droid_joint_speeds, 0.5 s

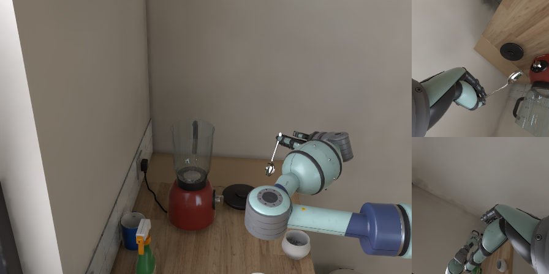R joints 42 24 0 129 -91 71 -89, 421 -80 1399, -30 95 8, 95 31 -8, 96, tips 15 -12 123, 21 106 124, 4 106 125, -13 107 122. L joints 108 91 -99 136 29 -78 -39, 483 505 1266, 47 88 -2, -73 40 55, 0, tips 15 -41 124, 23 -53 125, 6 -53 125, -10 -43 56. Torso joints 508. Camera -649 676 1876, 88 5 -48, 7 -100 3

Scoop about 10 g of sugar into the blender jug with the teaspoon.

[0.00, 0.00, 0.00, 0.01, -0.01, 0.00, 0.01, 0.00, 0.000, 0.000, 0.000, 0.000, 0.000, 0.000, 0.000, 0.000, 0.000, 0.000, 0.000, 0.000, -0.12, -0.55, -0.79, 0.25, -0.57, -0.73, 1.13, 1.00, 0.000, 0.000, 0.000, 0.000, 0.000, 0.000, 0.000, 0.000, 0.000, 0.000, 0.000, 0.000, 0.000]
